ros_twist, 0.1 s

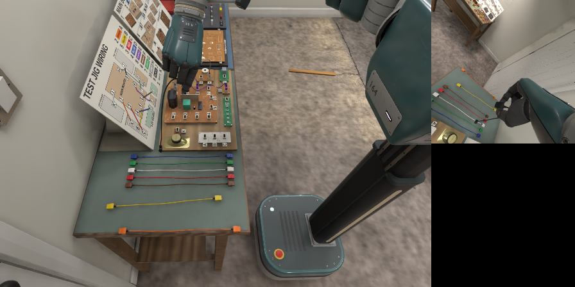R 508 -79 1146, 24 0 -97, 1 100 0, 2, tips 15 36 124, 16 61 125, 7 45 63, -10 42 56, -22 42 51. Base. Camera 455 369 1550, -3 -57 -82, -100 3 1

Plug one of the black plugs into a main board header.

twist: {linear: {x: -0.099, y: -0.156, z: 0.023}, angular: {x: -0.01, y: -0.19, z: 0.08}}
gripper: {position: 0.000}
thumb: {thumb_x: 0.000, thumb_y: 0.000, thumb_z: 0.000}
index: {index_x: 0.000, index_y: 0.000, index_z: 0.000}
middle: {middle_x: 0.000, middle_y: 0.000, middle_z: 0.000}
ring: {ring_x: 0.000, ring_y: 0.000, ring_z: 0.000}
little: {little_x: 0.000, little_y: 0.000, little_z: 0.000}
cmd_vel: {linear: {x: 0.000, y: 0.000}, angular: {z: 0.00}}
